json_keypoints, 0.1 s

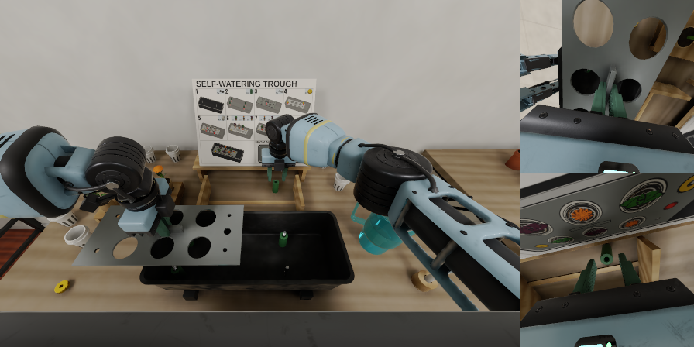R 614 -61 897, 0 0 -100, 1 -100 0, 41. L 357 226 993, 0 0 -100, 100 0 0, 8. Base. Head 0 46. Camera 137 0 1408, 70 0 -72, 0 -100 0
{"right": {"points": [614.3, -61.4, 1016.9, 613.7, -31.1, 896.9, 614.1, -91.6, 896.9]}, "left": {"points": [357.0, 225.4, 1113.3, 370.4, 225.9, 993.2, 342.8, 225.8, 993.3]}, "base": [0.0, 0.0, 0.000], "head": [-0.001, 0.799]}

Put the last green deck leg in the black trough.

{"right": {"points": [613.9, -60.4, 996.9, 613.7, -30.1, 876.9, 614.0, -90.6, 876.9]}, "left": {"points": [356.8, 225.3, 1114.1, 366.6, 225.9, 994.1, 346.4, 225.8, 994.1]}, "base": [0.0, -0.1, 0.000]}
